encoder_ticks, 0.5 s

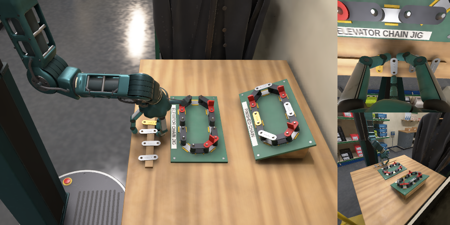R joints 16 -2 100 39 -88 106, 393 -21 19, 0 0 -100, -50 -87 0, 51, tips 0 -16 152, 14 8 153, -59 34 152. Torso joints 805. Base. Camera 398 -681 752, 4 71 -70, 100 -5 1
2235,2028,3186,2488,1051,3251,51,0,-16,152,14,8,153,-59,34,152,805,0,0,2048

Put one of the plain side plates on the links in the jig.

2238,2028,3184,2489,1051,3247,51,0,-16,152,14,8,153,-59,34,152,805,0,0,2048
